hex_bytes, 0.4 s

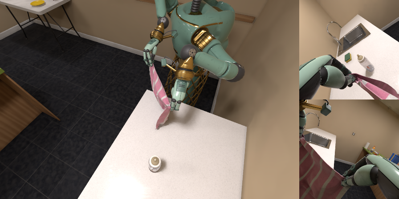R 6 451 525, 5 88 -47, -76 -28 -59, 0, tips 12 35 106, 19 41 105, 3 41 107. L 89 454 285, -9 99 -6, 12 7 99, 0, tips 16 -44 101, 14 -51 107, 4 -38 102. Camera 714, 0 82 57, 100 0 0

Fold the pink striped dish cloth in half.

6F88FD91B79A7D57E3FFF80080080080080080080080080093F7809377487AD6B8FE8800800800800800800800800800
